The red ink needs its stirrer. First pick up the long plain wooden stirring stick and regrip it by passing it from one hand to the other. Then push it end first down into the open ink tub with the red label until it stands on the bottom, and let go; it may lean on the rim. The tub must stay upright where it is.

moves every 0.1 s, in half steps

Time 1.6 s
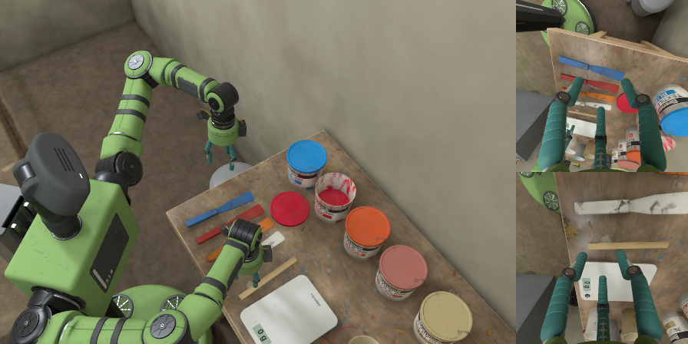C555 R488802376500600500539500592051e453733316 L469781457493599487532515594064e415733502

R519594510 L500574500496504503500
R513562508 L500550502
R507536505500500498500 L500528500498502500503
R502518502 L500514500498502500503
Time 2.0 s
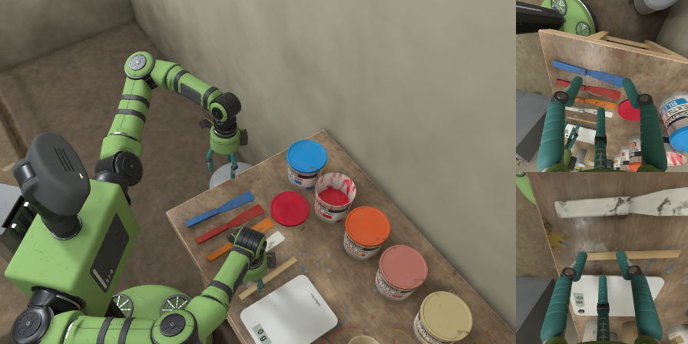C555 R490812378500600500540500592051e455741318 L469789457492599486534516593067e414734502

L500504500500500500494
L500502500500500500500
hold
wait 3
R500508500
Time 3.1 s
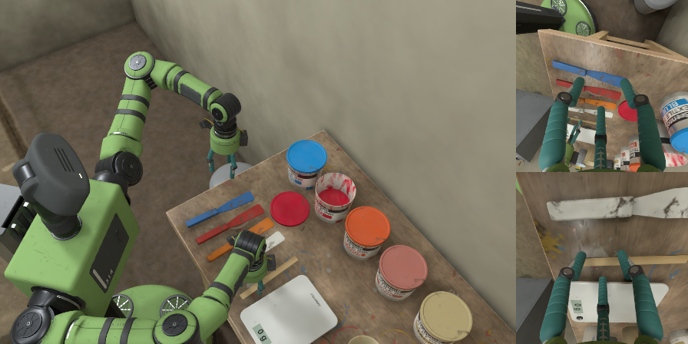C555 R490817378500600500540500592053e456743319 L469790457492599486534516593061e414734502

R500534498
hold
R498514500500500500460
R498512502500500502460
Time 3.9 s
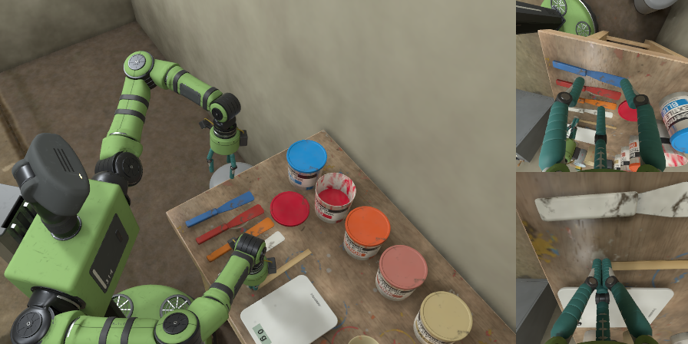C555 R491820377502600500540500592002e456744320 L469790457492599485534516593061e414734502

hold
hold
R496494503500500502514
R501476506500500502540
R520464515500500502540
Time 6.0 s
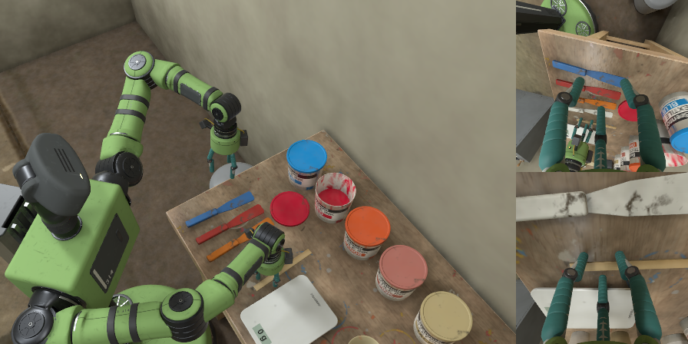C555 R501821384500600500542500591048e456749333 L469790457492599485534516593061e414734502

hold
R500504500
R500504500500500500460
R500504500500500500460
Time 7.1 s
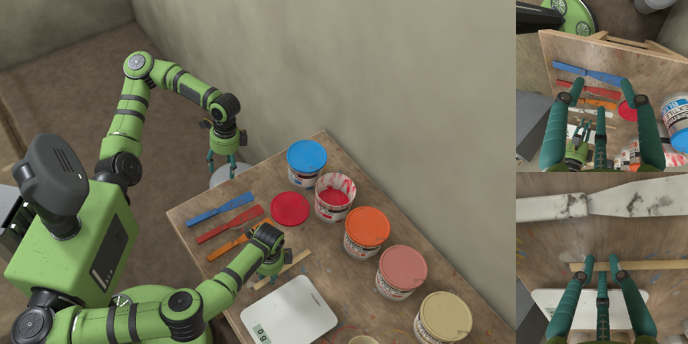C555 R501821385500600500542500591027e456750333 L469789457492599486534516593061e414734502

R504466497511496490500 L528480466494506503503
R502456498514494486500 L536474453492508503503
R499460496514494486500 L534474453491506505495e609658485
R497466496514496484500 L532476455491506505500e613654467
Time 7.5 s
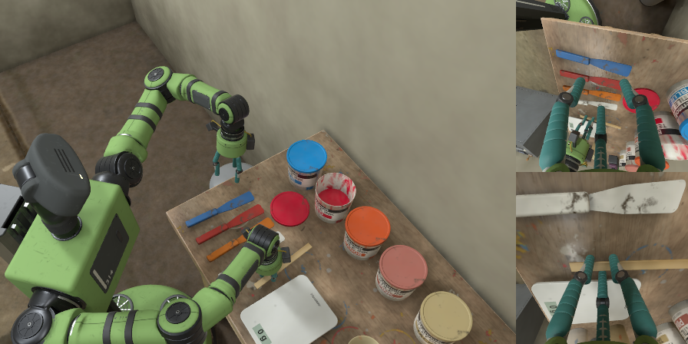C555 R501815384507599507539491592027e456745326 L474785450489598482537521591059e425748502

R496470497514496486500 L533476457492506503500e599606458
R496470497514496486500 L536474453492508503500e585550458
R495472493518494481500 L541468442493508505500e583510457
R493472491521492479500 L549460431491510505500e584488452
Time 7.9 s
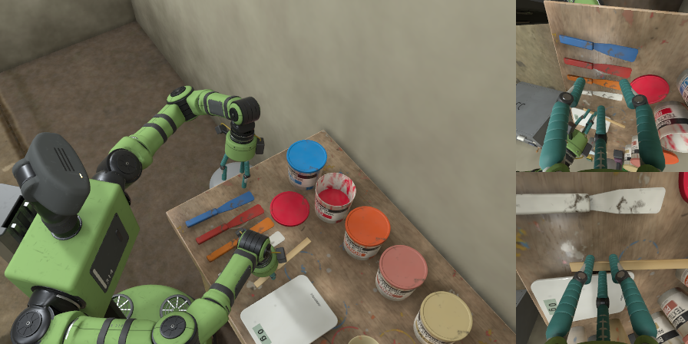C555 R501810383517597516535479591027e455741317 L480781442486596477540526588059e440761495

R492468489525492474500 L556452422489512506497e589476444
R490466489528490470500 L565444411487514506507e594464433
R490462487532490467500 L572440402483516506500e595456423
R488460487534488465500 L577436395483516506500e593452413
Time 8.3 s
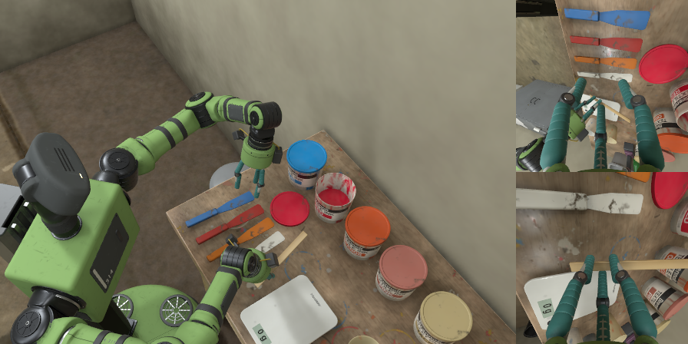C555 R500805382529591529527463589027e452738304 L489774430480594472545534583056e455757485

R486456486536488465500 L578434393481516507497e588446401
R484458486535486463500 L580436390481516507500e579444395
R484456486535486463500 L578436391481516507500e570436388
R484456488535486463500 L574436391481516507500e559430383
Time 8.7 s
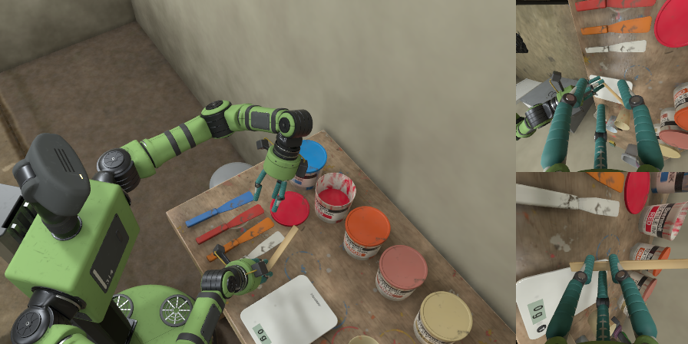C555 R497798379545574550508440580027e446739289 L503762410472589464551545573053e469748468

R486456488536488465500 L567440400483514506500e545426385
R486462488530490470500 L554452420486512504500e529434401
R489470491525492476500 L541466442490508501500e516448423
R493480495516494484500 L526480466492504501503e507468451
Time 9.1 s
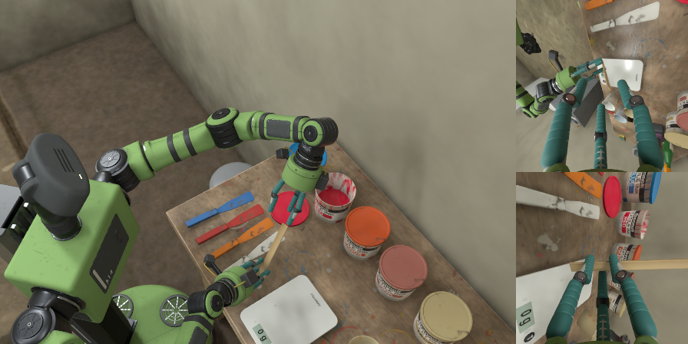C555 R495792377553556564494428569027e440746278 L512754398466586461554552567053e475737451

L516490484e502482473
R500494500
R500498502502500498500 L504498497498500498495
hold
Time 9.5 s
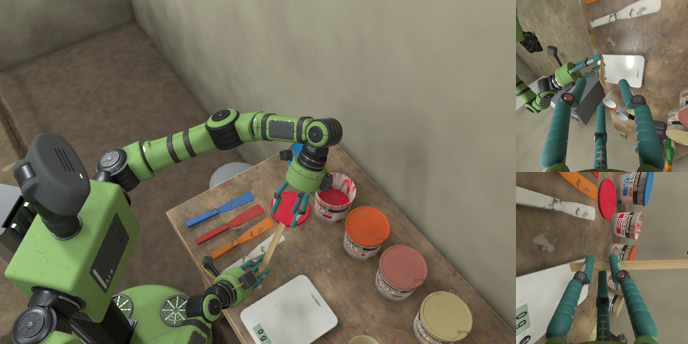C555 R495791377554553566491426567026e438749276 L513754396466585459554553565053e475735447

hold
L500500500500500500500
hold
hold
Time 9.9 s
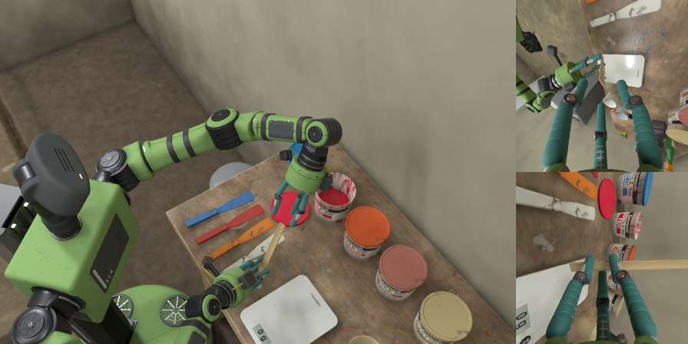C555 R495791377554553566491426567026e438749276 L513753396466585459554553565051e475735448

hold
L493514493500500500503
L486530484502500502490e496510519
L478552475e496520529
L474564469500498502487
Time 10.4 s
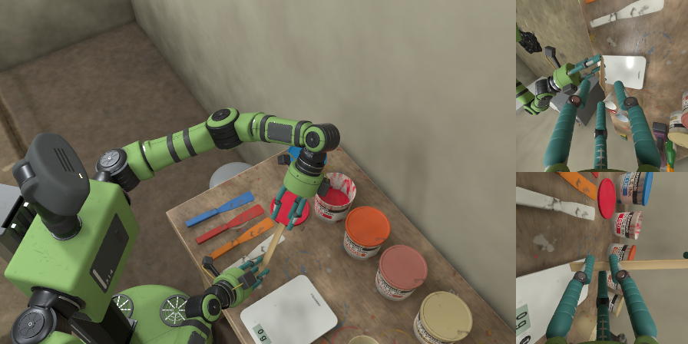C555 R495791377554553566491426567026e438749276 L511757394466585460554553566041e475736450

L476564471
L481550476
L488532485500500500500
hold
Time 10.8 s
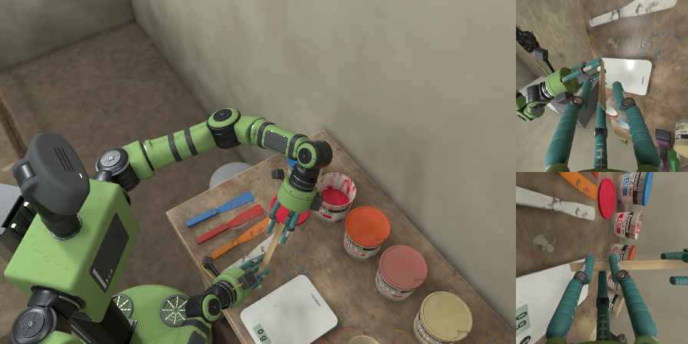C555 R495791377554553566491426567026e438749276 L508766390466585459553553566037e475741454

hold
L498502498500500500463
hold
L500500500
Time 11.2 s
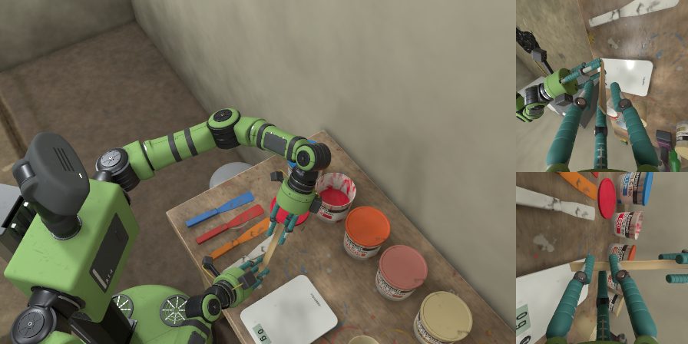C555 R495791377554553566491426567026e438749276 L507767390466585460553553566030e475741454

hold
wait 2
R500500498
hold
hold
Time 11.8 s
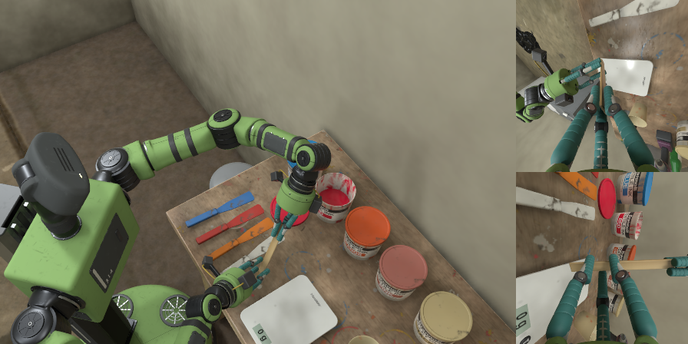C555 R495791377554553566491426567027e438749276 L507767390466585460553553566007e475741454

R500500500500500498524
hold
hold
hold
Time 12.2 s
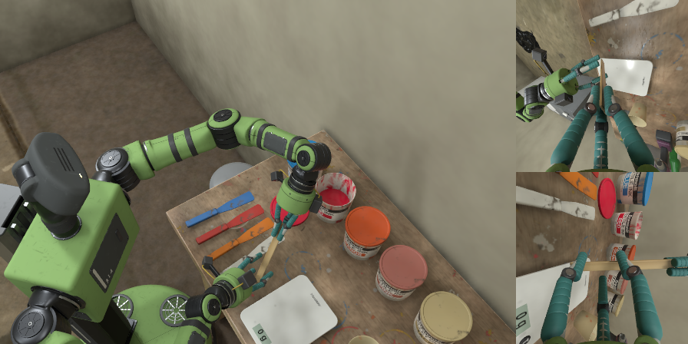C555 R495791377554553566490426567051e438749276 L508767390466585459553553566007e475741454

R497496496500500500503 L503490508502502498500
R490492489 L513476520507504493500
R481482478500500500505 L528454541514508484500
R471474468 L542432561521512477500e492432473
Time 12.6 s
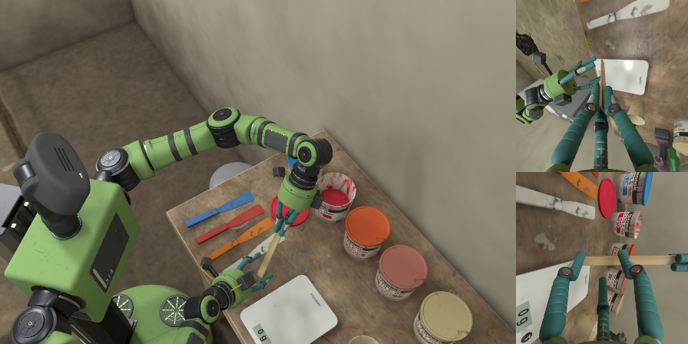C555 R494790376554553566490426567059e437748274 L509764393468587463556549567007e475739453

R469470464 L553418576526514470500e483408464
R471474466 L558414585530516468500e476398459
R481480476 L561422591532516465500e474408459
R490488487 L563436594533516463500e479430464
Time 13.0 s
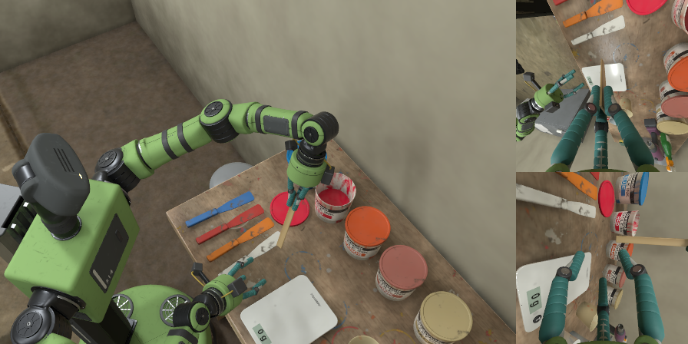C555 R490785370554552566490426567059e432745269 L518751405481596478568529567007e472724447

R496496497500500500505 L565460596533516463500e483454478
L567482596533518463500e487474496
L565498590532518465500e490488513
L559508581530516468500e492496527
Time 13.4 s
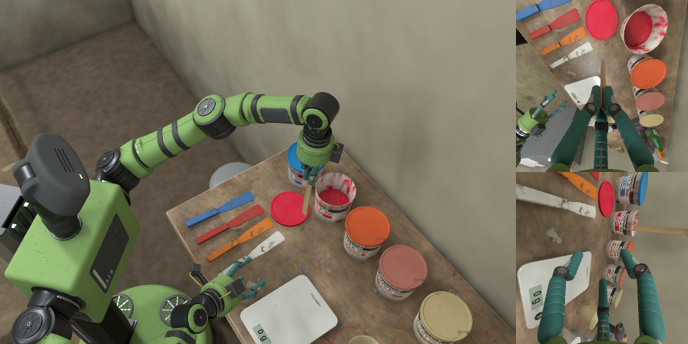C555 R489785370554552566490426567064e431745269 L529746420499600496578503563007e470718444

L550512570525514472500
R500500500 L540512555521510477500
R500500500500500502503 L530510540514508484500
L522508527511506488500
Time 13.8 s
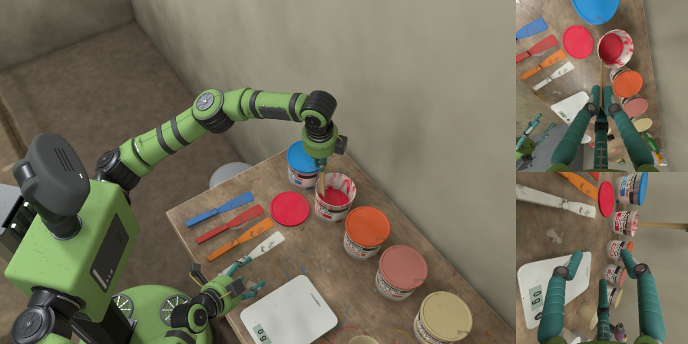C555 R489785370554552566490426567067e431745269 L536748430513599508581485557007e469719449

R502500498500500500494 L512506517
L507504509503502496500
R500500500
hold
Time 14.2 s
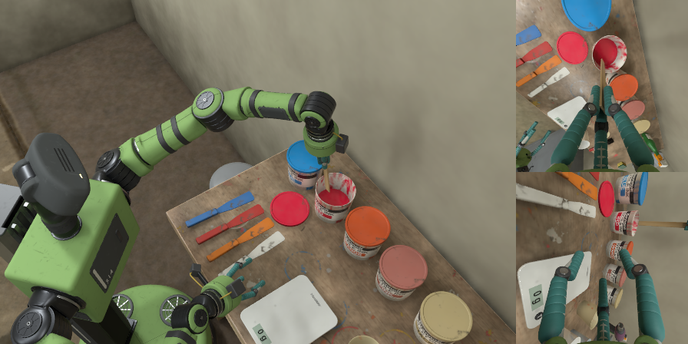C555 R489785370554553566490426567061e431745269 L537749432516598511581481555007e469719451

hold
hold
R500500500
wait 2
L500516500
L502536500498500502500
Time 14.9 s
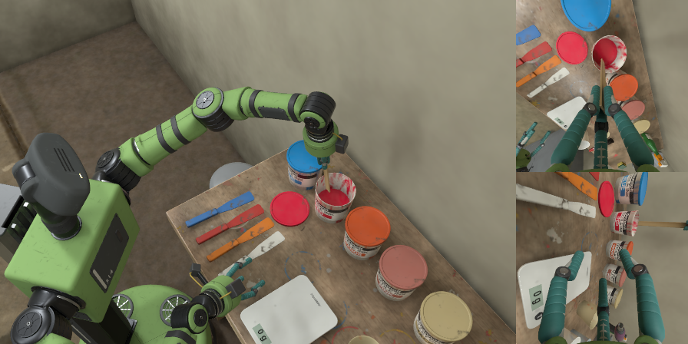C555 R489785370554552566490426567061e431745269 L537750432516598511581481555007e468719451

L504570501499500504500
L506598501497500506500
L506620501495500507500e508550533
L506626503495500507500e508552531
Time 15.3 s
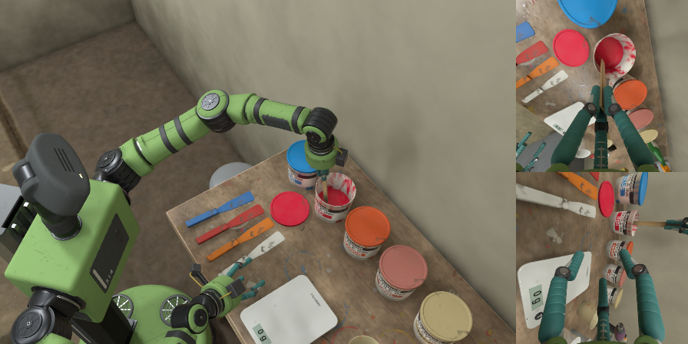C555 R489785370554553566490426567061e431745269 L538765432513599509582484556007e470726455

L502614502495500507500e506546527
L500594502
L498564502
L500540500
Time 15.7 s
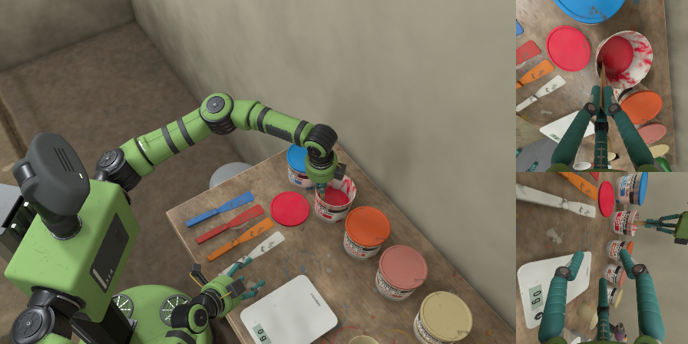C555 R489785370554552566490426567061e431745269 L539780432510599507582487556007e471732459

L500518500
hold
hold
hold
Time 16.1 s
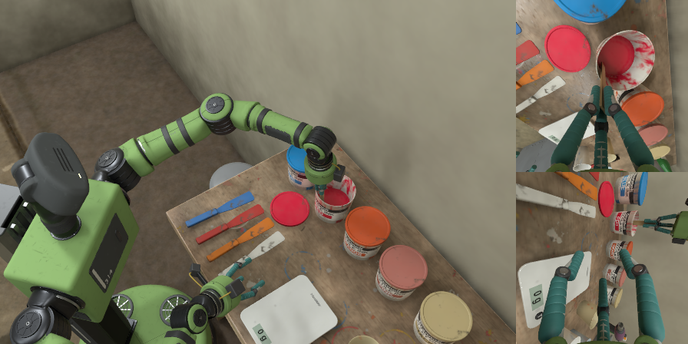C555 R489785370554552566490426567061e431745269 L538781432511599508582487556007e471733460

hold
hold
hold
hold
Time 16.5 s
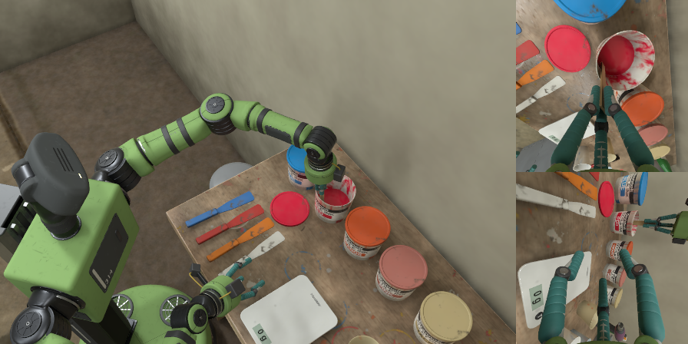C555 R489785370554552566490426567061e431745269 L539781432511599507582487556007e471733460

hold
hold
hold
hold
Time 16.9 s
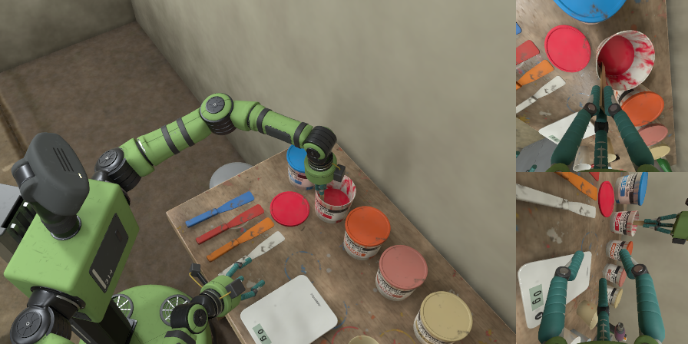C555 R489785370554552566490426567061e431745269 L539781432511599507582487556007e471733460

hold
hold
hold
hold
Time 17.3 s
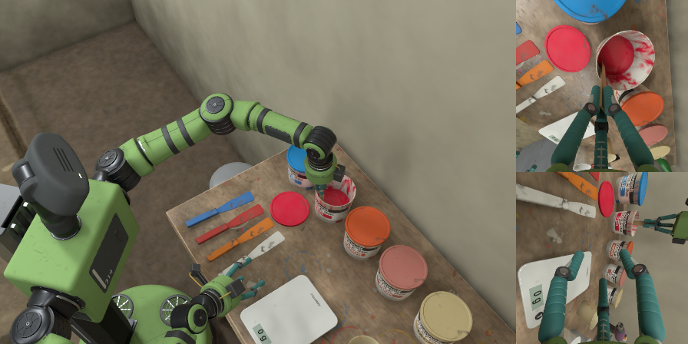C555 R489785370554552566490426567061e431745269 L539781432511599507582487556007e471733460

hold
L500506500498500500536
hold
hold
